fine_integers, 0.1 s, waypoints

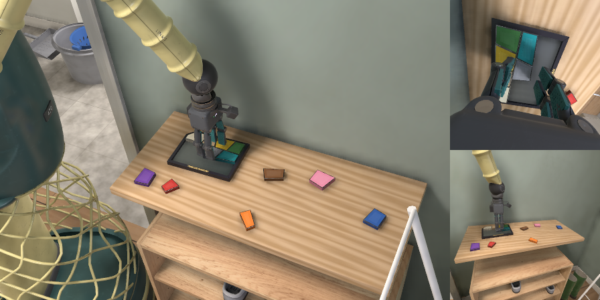R 622 -8 52, 0 0 -100, -43 -90 0, 50. Base. Camera 840 -1040 1076, -12 70 -71, 99 8 -10
62195,-765,5239,-30632,6942,-39,5017,0,0,0

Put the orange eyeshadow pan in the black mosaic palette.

65600,-7488,7785,-29594,10474,-52,4317,-19,1,-2
